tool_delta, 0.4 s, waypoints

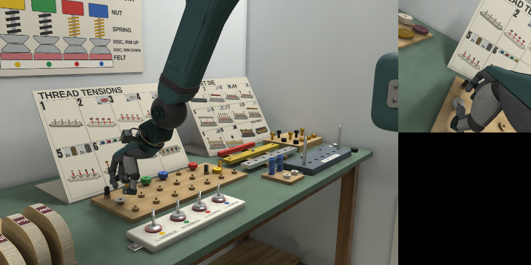R -183 302 776, -18 97 -15, -64 0 77, 21, tips 16 22 106, 17 73 108, 7 43 74. Camera 341, 0 20 98, 100 0 0

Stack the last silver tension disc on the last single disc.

R494502521500500500501t500499501i500500500m500500499
